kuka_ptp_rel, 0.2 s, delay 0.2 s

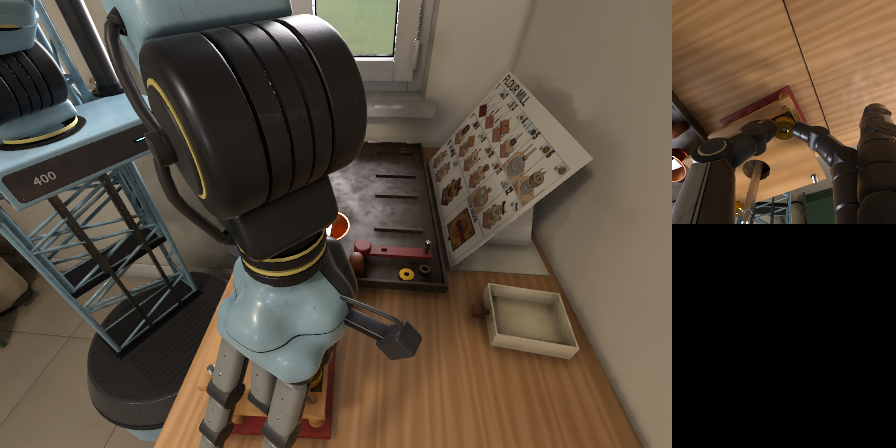R joints -11 40 -21 91 17 52 72, 787 -37 1021, 0 0 -100, 4 -100 0, 16, tips 0 -20 175, 30 103 173, 0 19 178, -30 108 170. Torso joints 555. Camera 912 -141 1364, -46 60 -66, 81 59 -3

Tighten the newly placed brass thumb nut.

PTP_REL {A1 -0.37, A2 0.15, A3 -0.66, A4 -0.09, A5 0.51, A6 0.13, A7 2.25}
GRIP(1.2)
